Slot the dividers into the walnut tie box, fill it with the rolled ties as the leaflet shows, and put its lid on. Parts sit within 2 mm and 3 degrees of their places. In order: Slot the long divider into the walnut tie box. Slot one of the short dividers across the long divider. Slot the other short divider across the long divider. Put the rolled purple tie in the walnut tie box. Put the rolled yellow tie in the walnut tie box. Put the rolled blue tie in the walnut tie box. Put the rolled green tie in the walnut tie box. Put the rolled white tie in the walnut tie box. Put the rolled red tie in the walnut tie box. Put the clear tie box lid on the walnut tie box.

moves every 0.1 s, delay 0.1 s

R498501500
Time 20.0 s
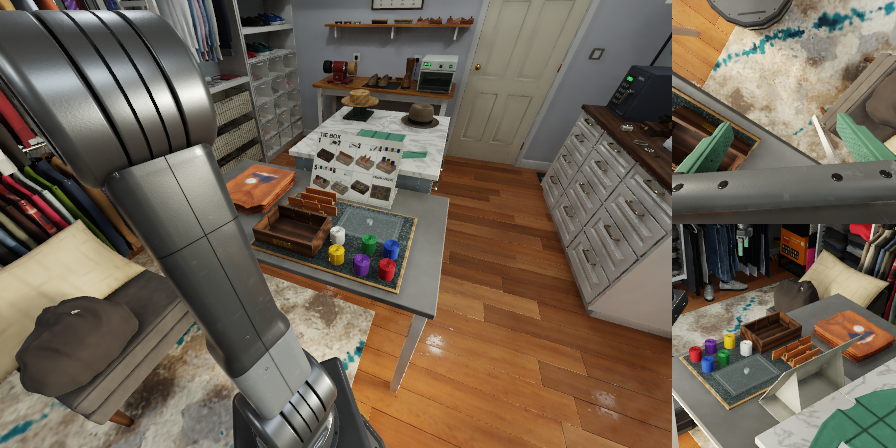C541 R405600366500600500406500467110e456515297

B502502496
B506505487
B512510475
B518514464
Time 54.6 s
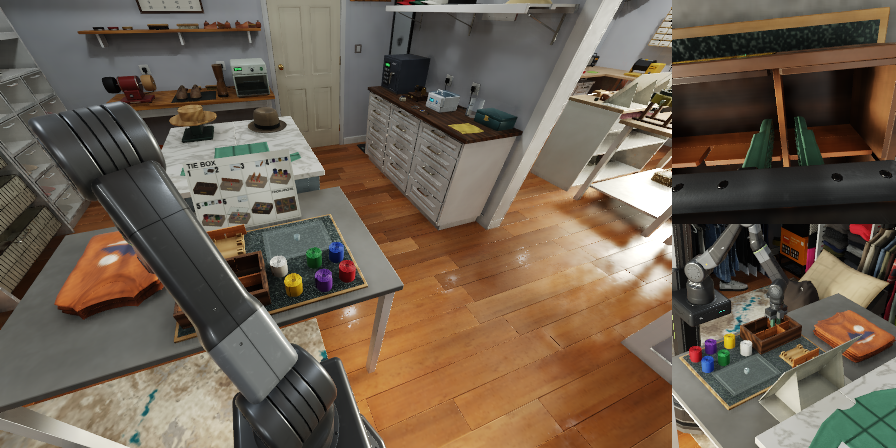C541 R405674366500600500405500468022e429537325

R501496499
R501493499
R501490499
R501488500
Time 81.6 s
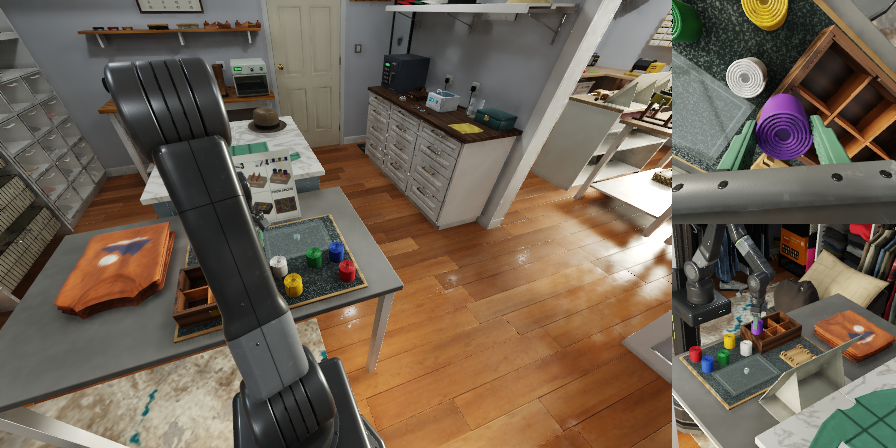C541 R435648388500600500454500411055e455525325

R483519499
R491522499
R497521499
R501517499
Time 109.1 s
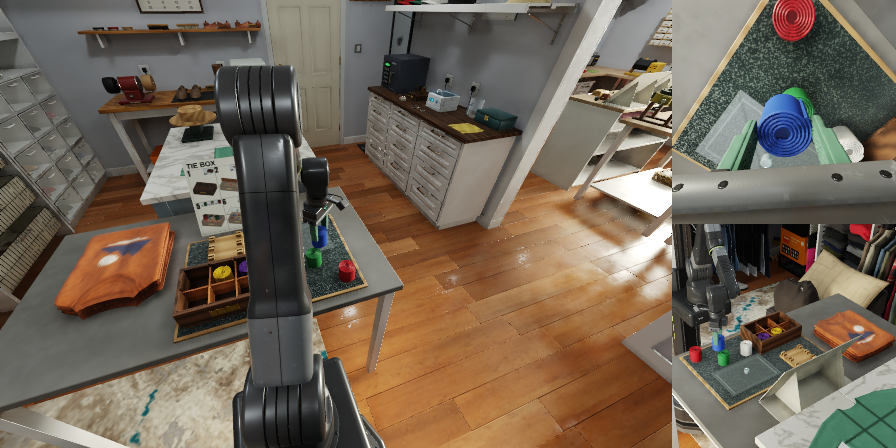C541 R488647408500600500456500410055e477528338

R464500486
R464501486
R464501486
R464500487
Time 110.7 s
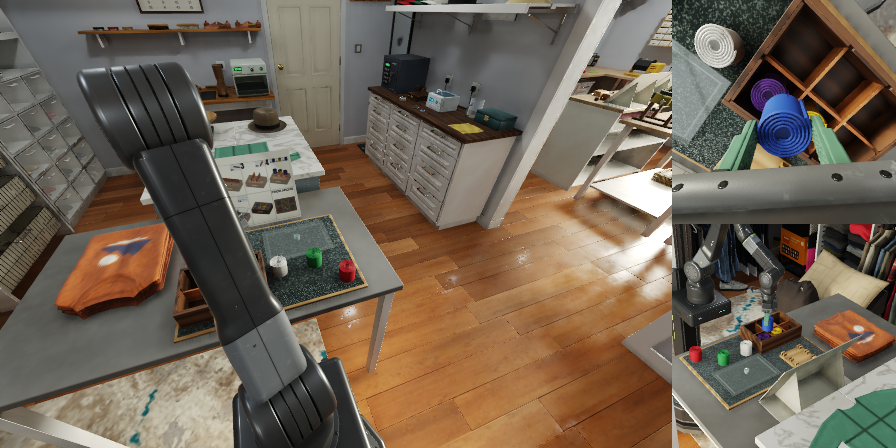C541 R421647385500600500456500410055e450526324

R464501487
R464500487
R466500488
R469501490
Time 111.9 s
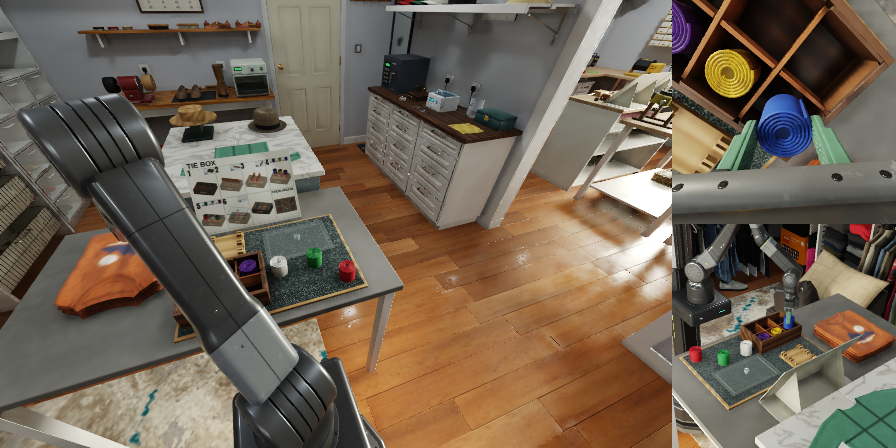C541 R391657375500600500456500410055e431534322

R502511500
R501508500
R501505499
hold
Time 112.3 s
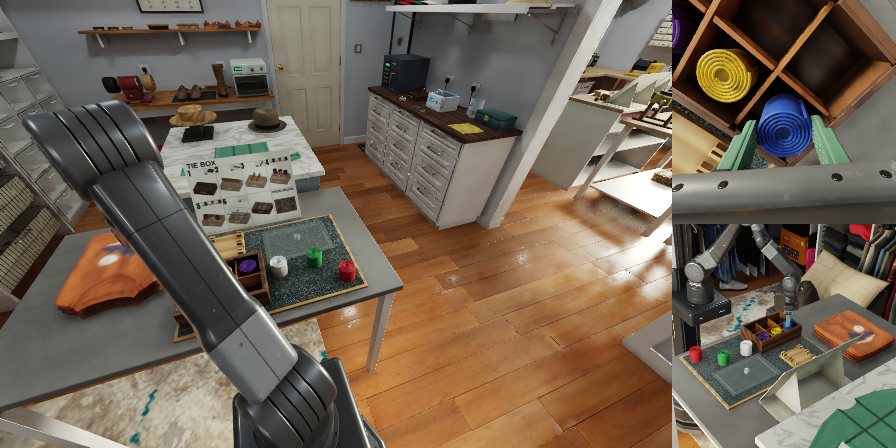C541 R391661375500600500456500410055e429536324

hold
R501501500
hold
hold
hold
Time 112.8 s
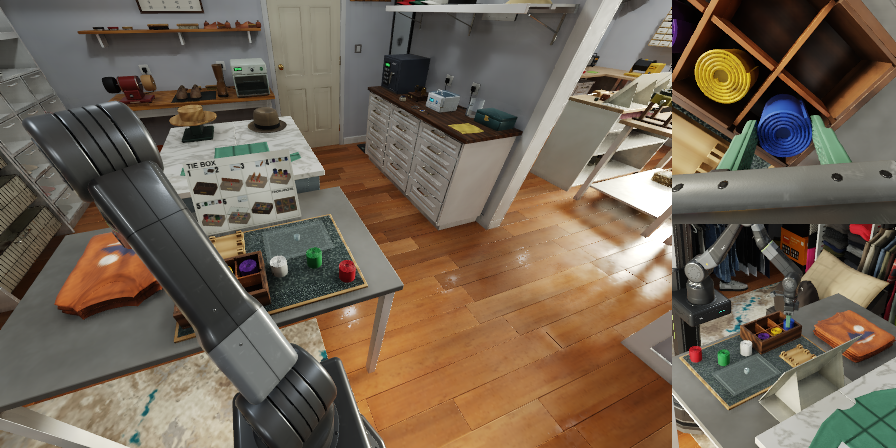C541 R391662375500600500456500410055e429537324

hold
R502500499
R503500500
R502500500
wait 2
R501502499
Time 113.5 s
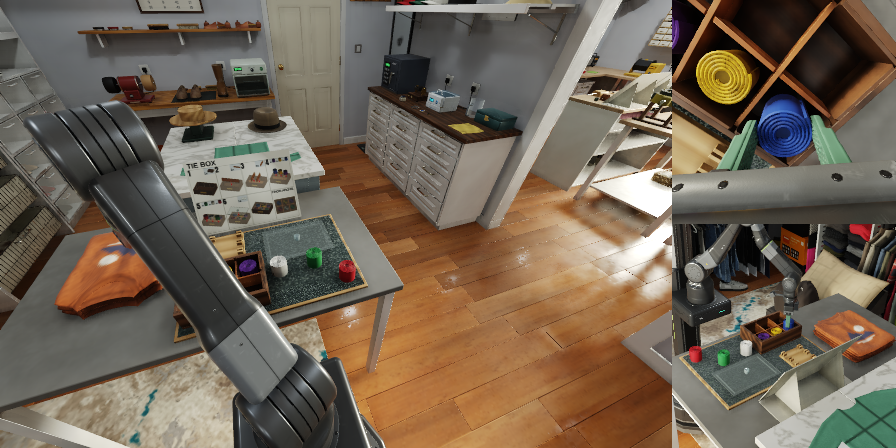C541 R391662375500600500456500410055e429537324

R501504499
R501507500
R501510501
R501511500
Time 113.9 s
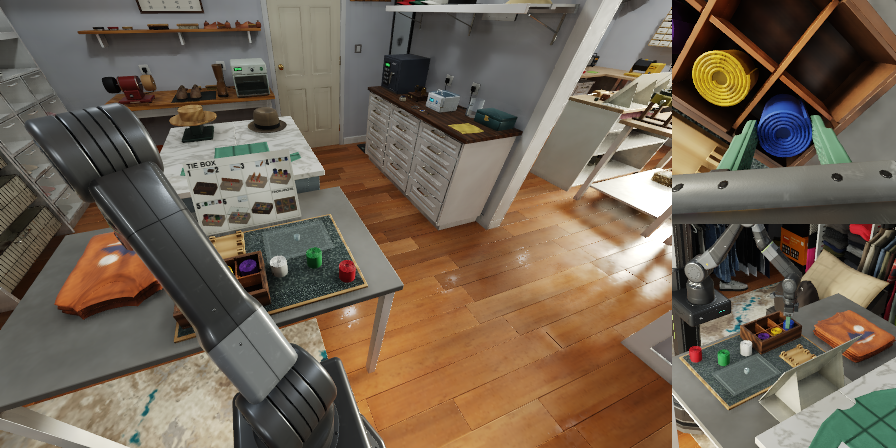C540 R391664375500600500456500410055e428537325

R501510499
R501507499
R501505500
hold
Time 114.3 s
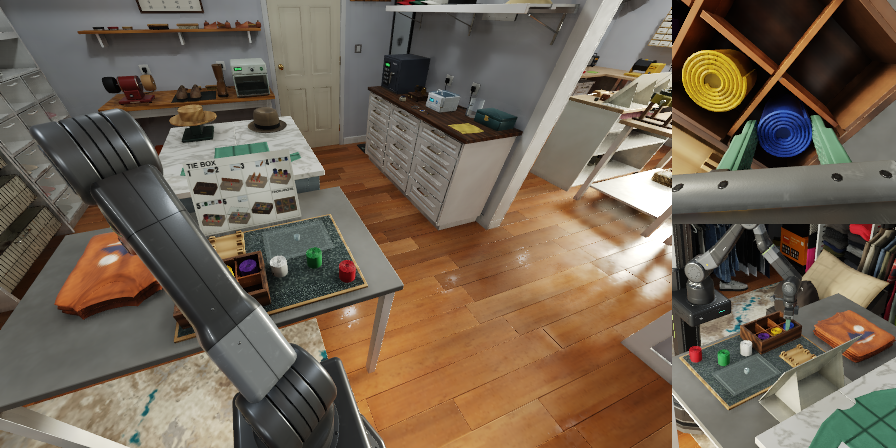C541 R391668375500600500456500410055e426540326

hold
hold
R501500500
R501500501
hold
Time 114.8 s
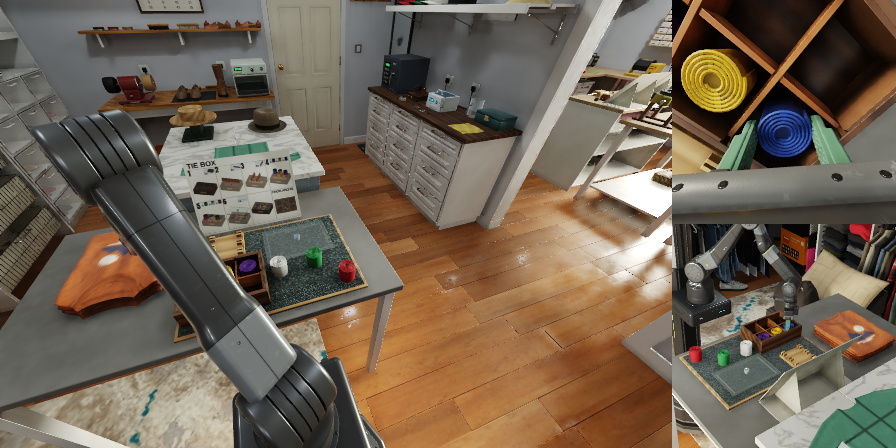C541 R391668376500600500456500410055e426540327

hold
hold
R501500499500500500514
R501500499500500500505
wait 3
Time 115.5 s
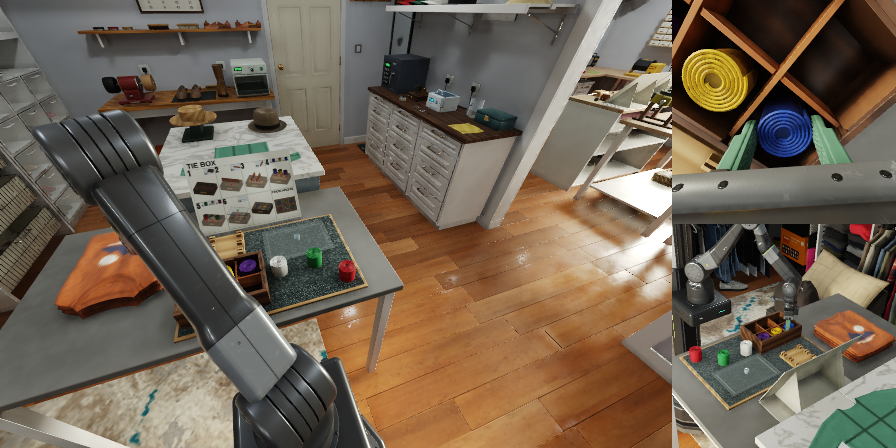C541 R391668376500600500456500410060e426540327

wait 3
R501499500
R501498500
R501496499
R501493499
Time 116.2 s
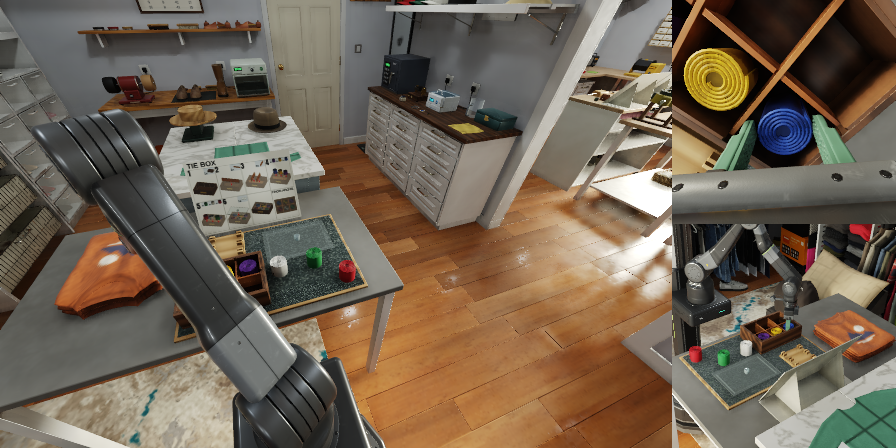C541 R391668376500600500456500410060e426540327

R501490500
R501488500
R502486500
R502484500
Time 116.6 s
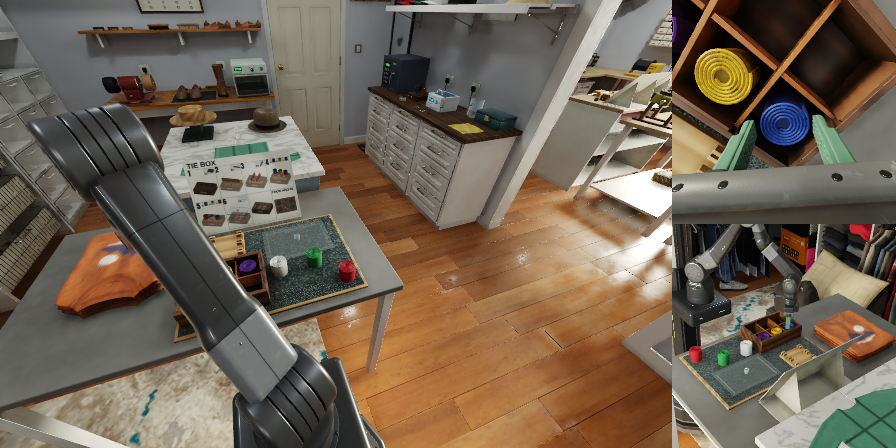C541 R391663376500600500456500410060e428538325

R503481501
R506480502
R514483504
R522489506
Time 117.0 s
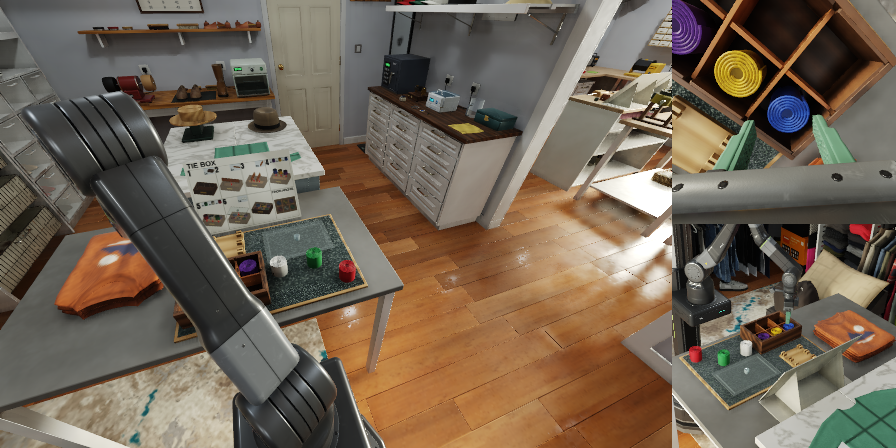C540 R393654377500600500456500410060e432534323

R528495508
R531499509
R532500509
R532500509
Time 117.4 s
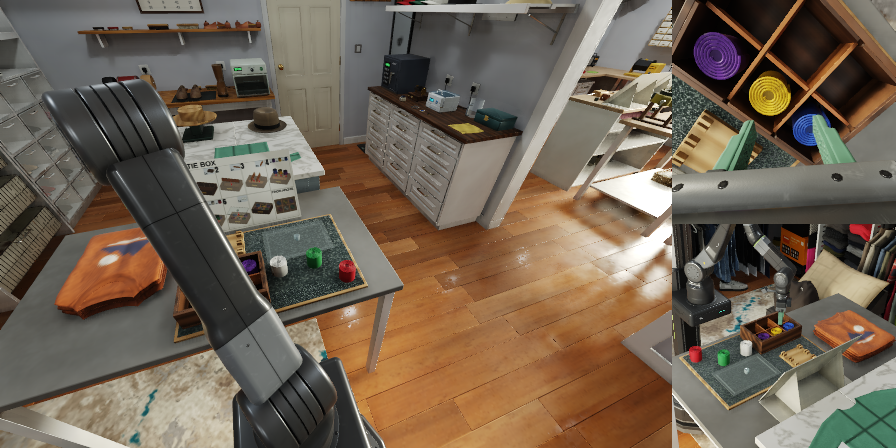C541 R403652380500600500456500410060e439530323

R533500510
R533499510500501500506
R533500510
R533501510
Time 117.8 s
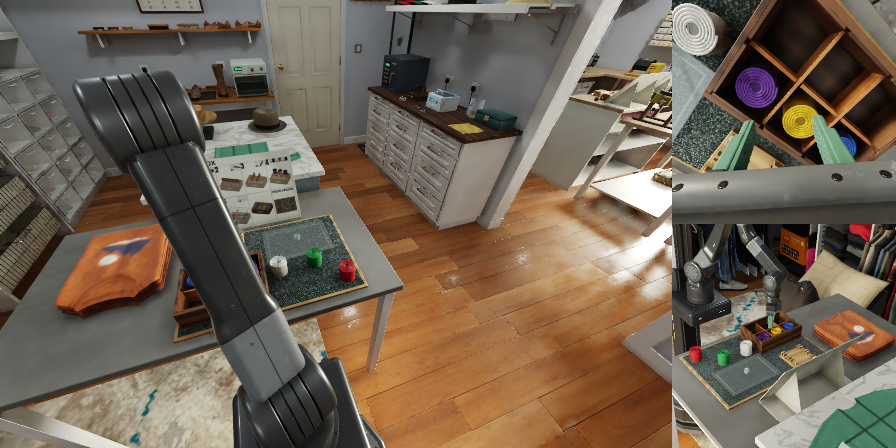C541 R419652385499600500456500410060e446529325

R532501509
R530500509500500499507
R531501509
R532502510
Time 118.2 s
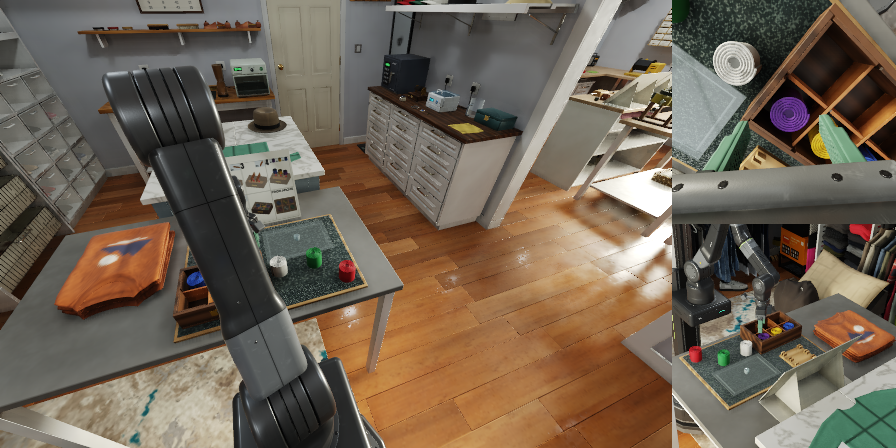C541 R433652390500600500456500410073e452528328

R532502510
R532502510
R533501510
R533501510
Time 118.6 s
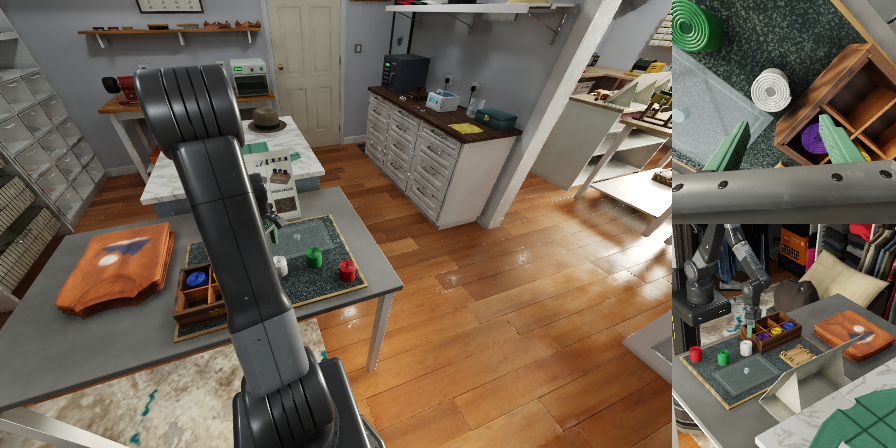C541 R447652395500600500456500410073e458528331

R532501509
R531501509
R531501510
R530501510
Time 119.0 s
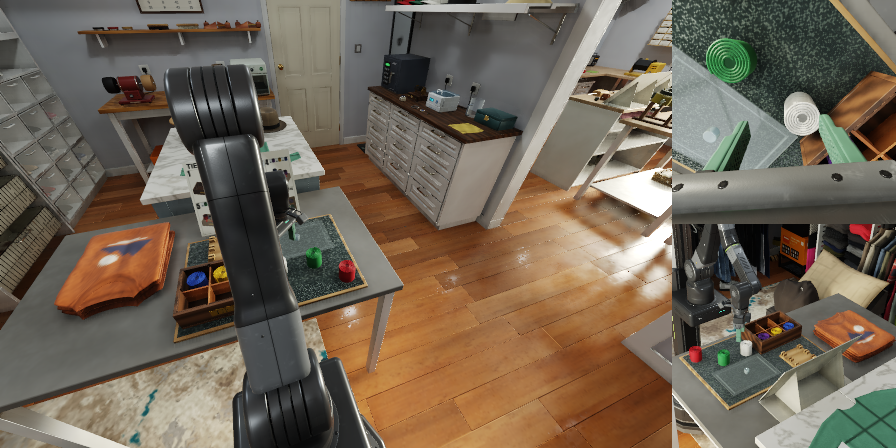C541 R461653399500600500456500410073e464528335

R528500509
R527499507
R524500505
R521502505
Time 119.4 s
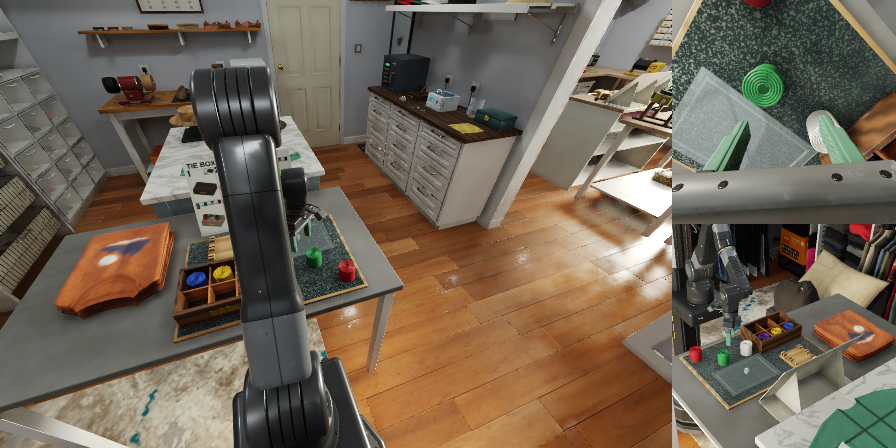C541 R473652403500600500456500410073e470529338

R517506505
R514510504
R509511502
R505512501
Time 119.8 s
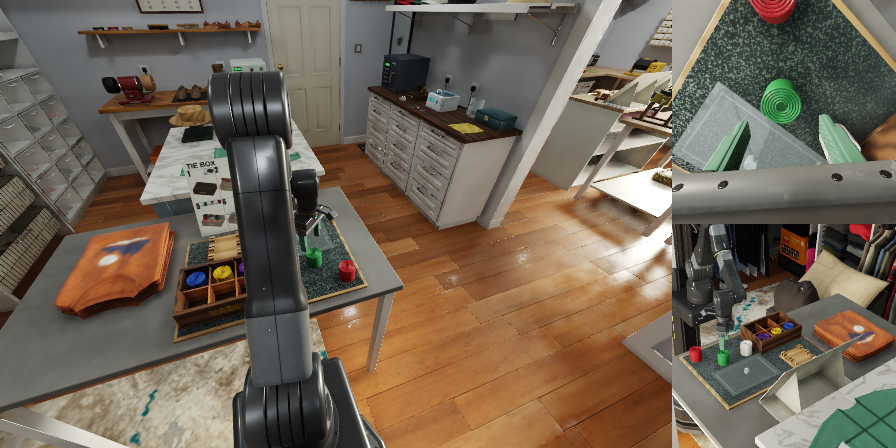C541 R480655405500600500456500410073e473531341

R502511500
R501508499
R500505499
R500504499
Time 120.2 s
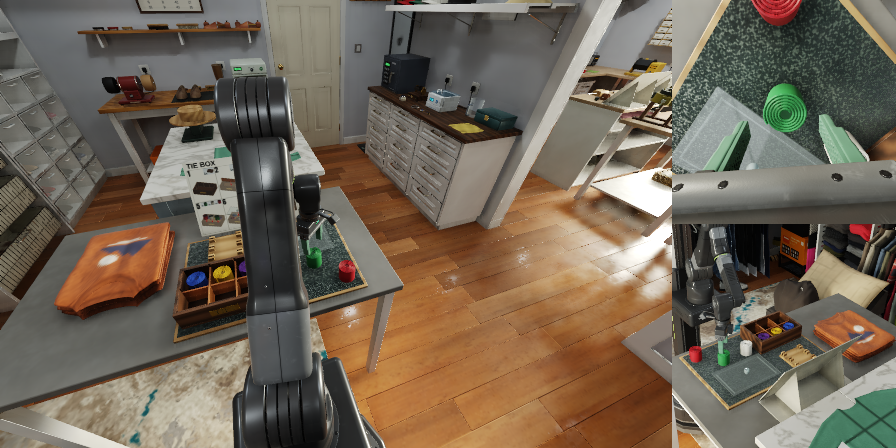C541 R481659406500600500456500410073e473533344

hold
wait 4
R499500499
hold
hold
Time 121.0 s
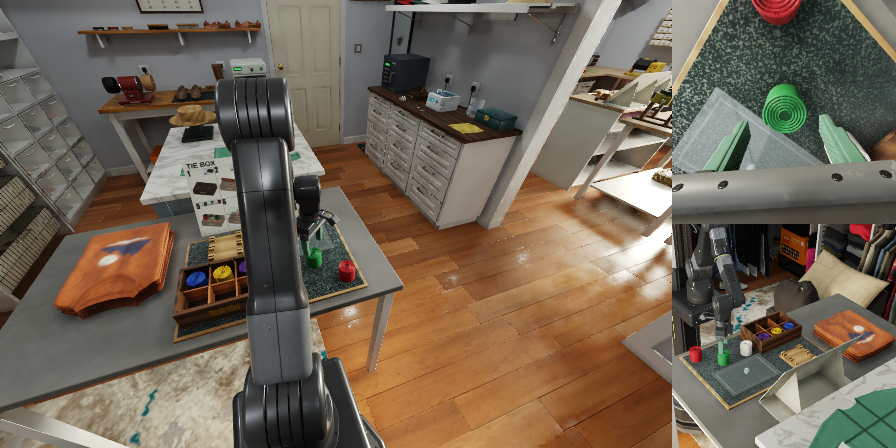C541 R481660406500600500456500410073e473533345

hold
R500504498
R500508498
R500513499
R499516499501499501500
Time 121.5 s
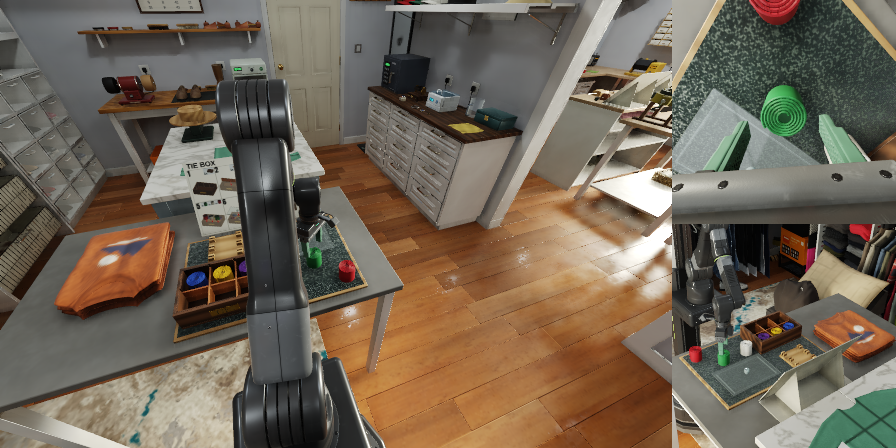C541 R481662405500600500456500410073e473534345

R500518499
R500517499
R500514499
R500510499
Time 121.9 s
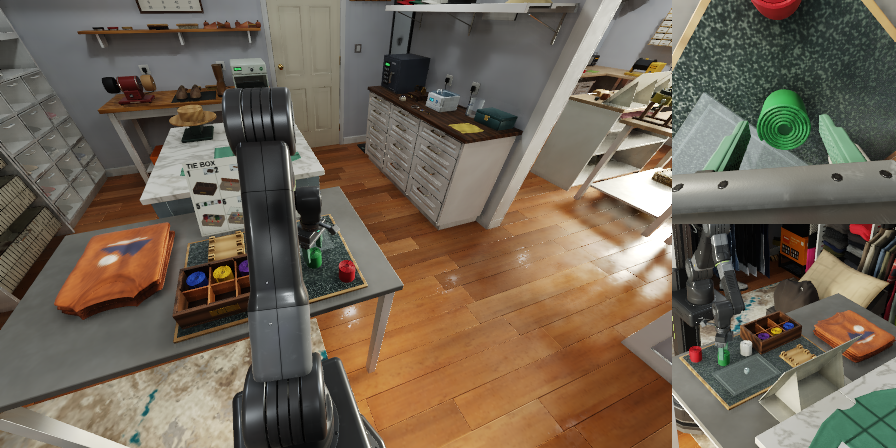C541 R481669405500600500456500410073e473537350

hold
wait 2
R500501499500500500460
R500501499500500500460
R500500500500500500460
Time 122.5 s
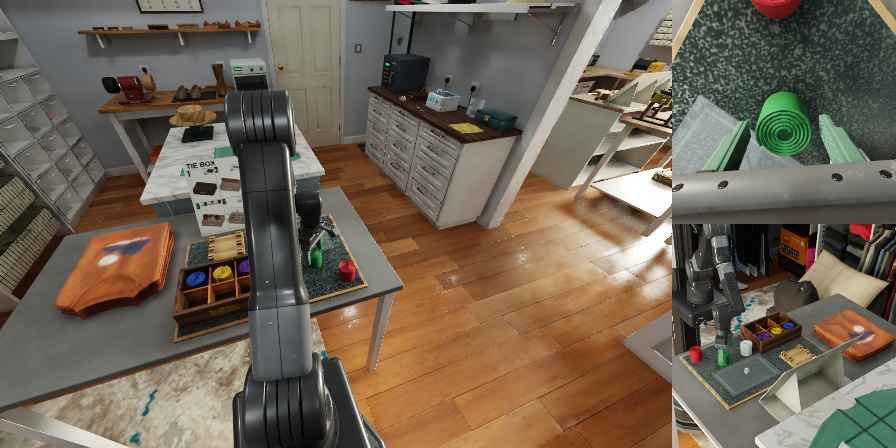C541 R481671405500600500456500410073e472538351

hold
R500501499500500500460
R500501499500500500490
R500500499500500500490
R500500499500500500490
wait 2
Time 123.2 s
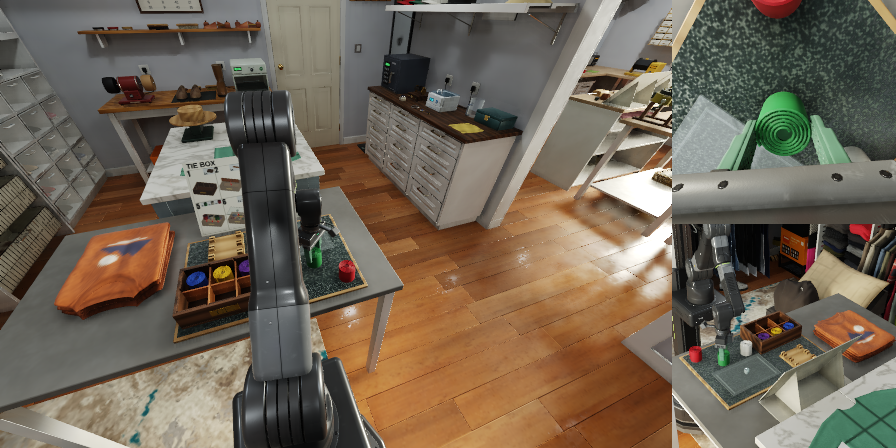C541 R481671406499600500456500410054e472539351

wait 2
R499499499
R500497498
R500494498
R500490499
R500485500
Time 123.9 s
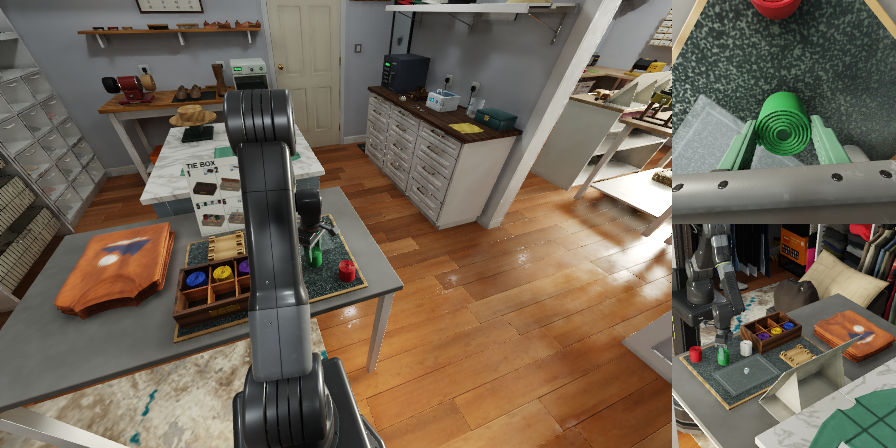C541 R481669405499600500456500410054e472538350

R500482500
R500478499
R500474499
R498471497
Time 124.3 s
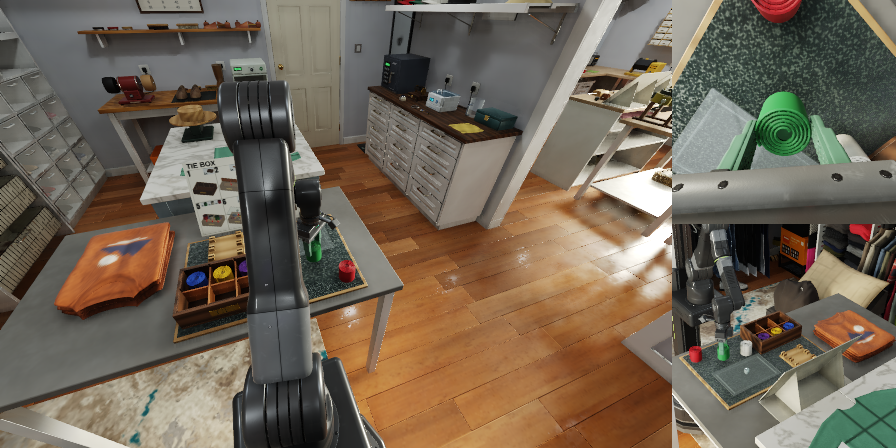C541 R481661405499600500456500410054e473533345

R494470493
R485476486
R477485481
R472493479
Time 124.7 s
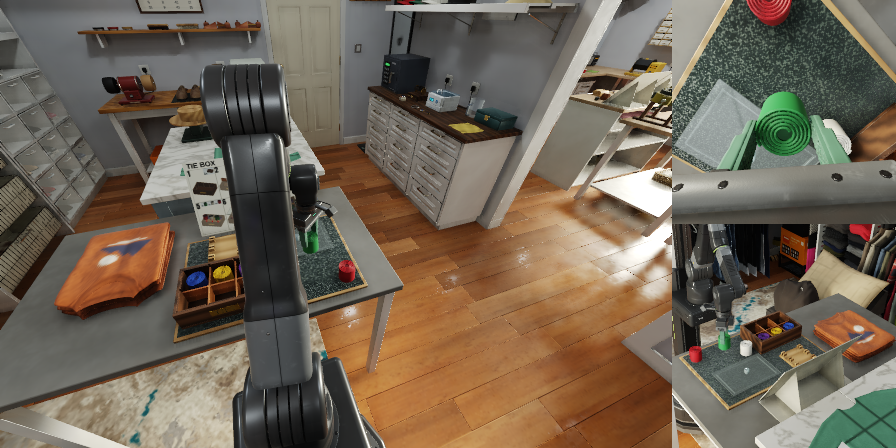C541 R478649403500600500456500410054e473527336

R470499477
R470501476
R471501476
R471501476
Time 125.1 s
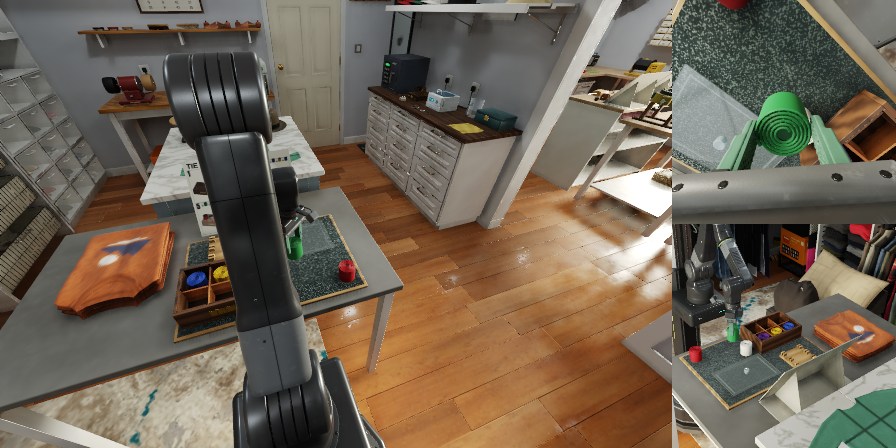C541 R465647393500600500456500410054e468524328

R470501477
R470501477
R471501478
R472503478500500500500
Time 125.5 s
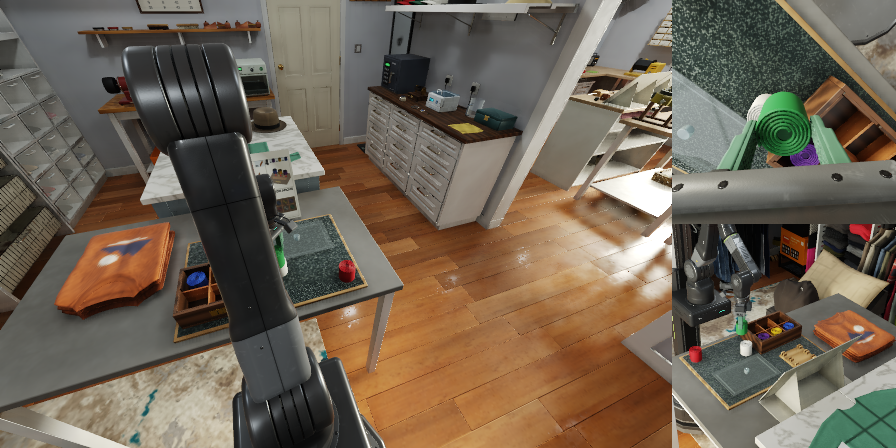C541 R452647383500600500456500410054e464521321

R472503477
R473507477
R476510480
R484518486
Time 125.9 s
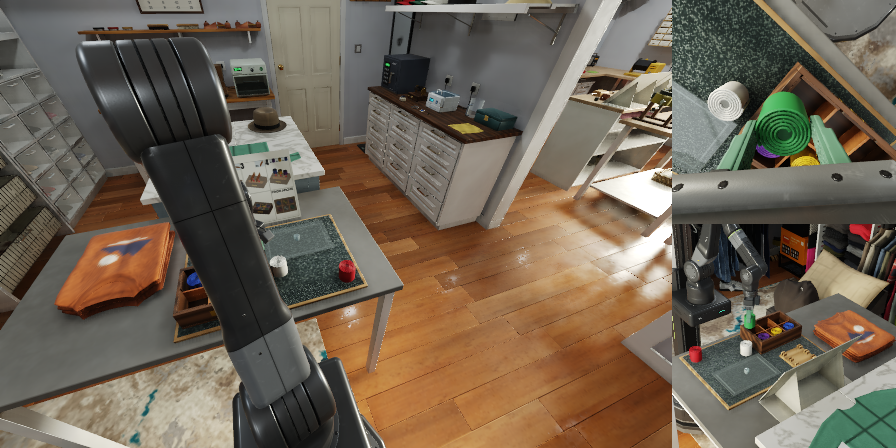C540 R439647373501600500456501410054e459520315

R491525492
R497526497
R500524499
R501520499
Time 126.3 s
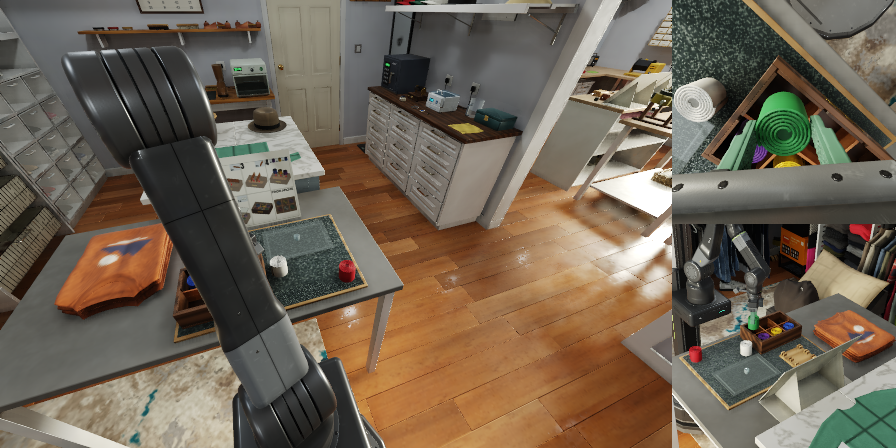C540 R434655369500600500456500410054e454522318

R500516499
R500512499
R501509500
R501507500
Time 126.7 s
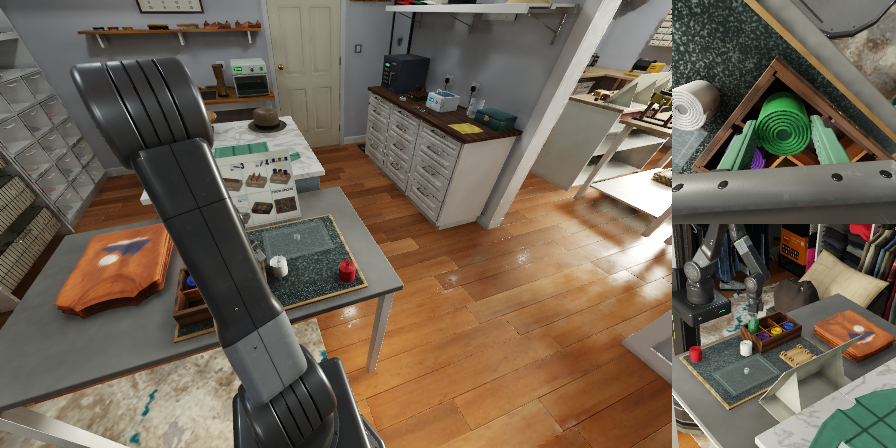C541 R434660369500600500456500410054e451525322

hold
hold
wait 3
R501506499
R501508499
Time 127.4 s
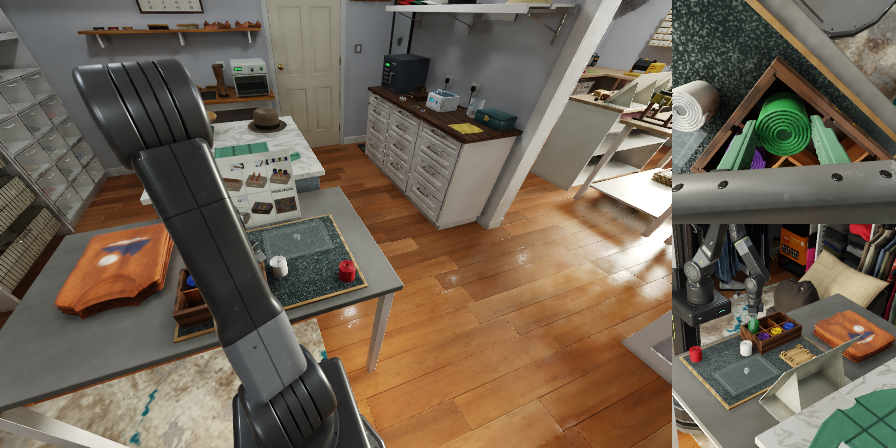C541 R434661369500600500456500410054e451525322

hold
R501505500
hold
hold
R500506499
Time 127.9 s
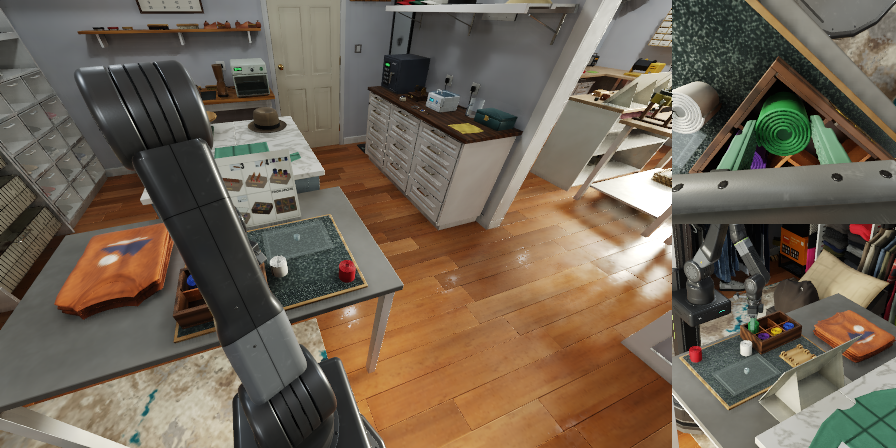C541 R435662370500600500456500410054e450526323

R500509500
R501512500
R501514500
R500515500
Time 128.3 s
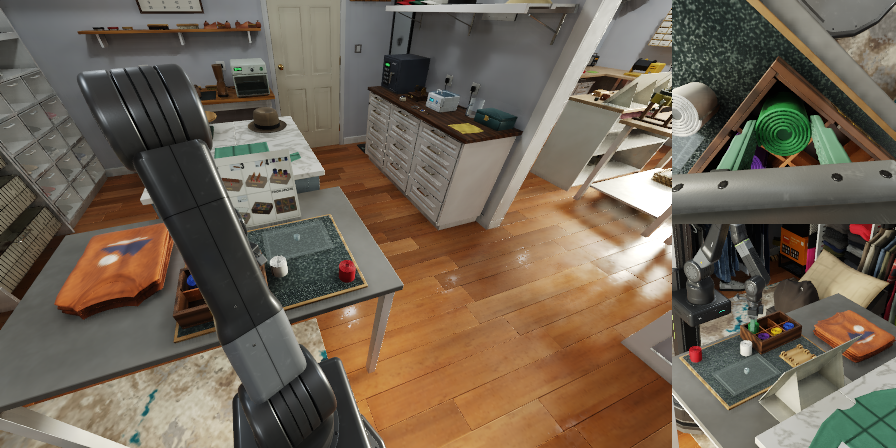C541 R435664370500600500456500410054e449527324

R500514500
R500512499
R500510499
hold
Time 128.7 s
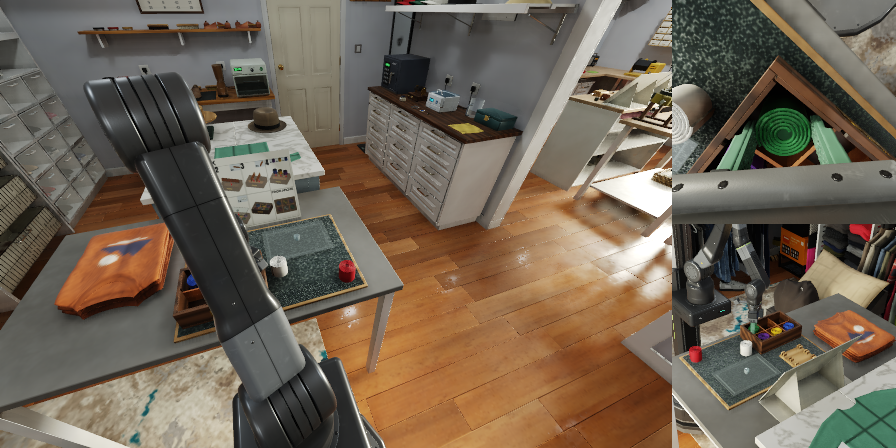C540 R434668370500600500456500410054e446529328

hold
hold
hold
R501505499
R502505499
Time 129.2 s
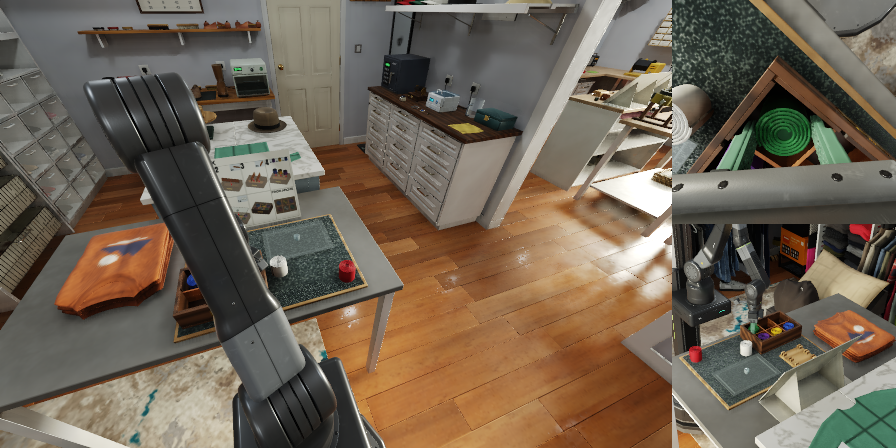C541 R434669370500600500456500410054e446529328

hold
hold
hold
hold
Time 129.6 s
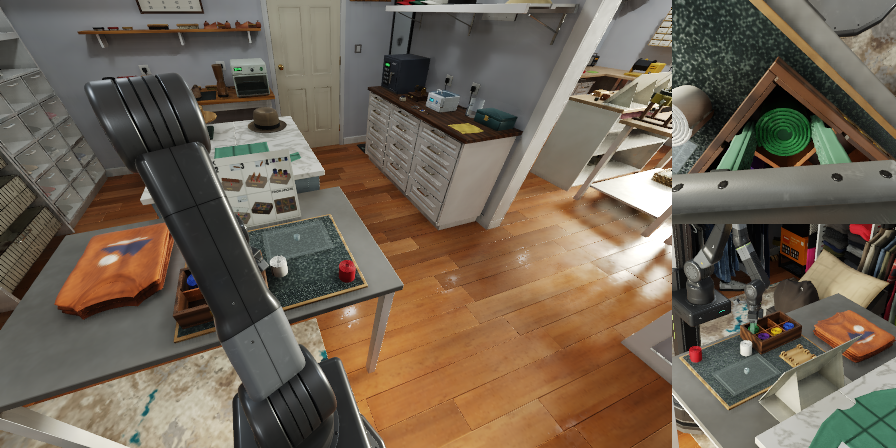C540 R435669370500600500456500410054e446530328

R500505500
hold
hold
hold
